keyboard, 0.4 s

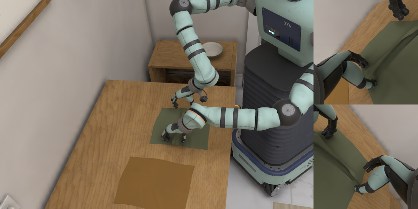R -22 965 893, -2 100 1, -97 -2 25, 50, tips 13 8 104, 18 71 105, 3 71 105. L -66 992 744, -1 100 1, 97 1 -25, 47, tips 13 -9 104, 18 -68 105, 4 -69 105. Camera 1004, -10 72 69, 99 14 0

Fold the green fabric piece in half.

R> d1 f2 s1 x1 L> x33 thumb 1 -24 -4 index -1 14 -2 middle 0 5 -2
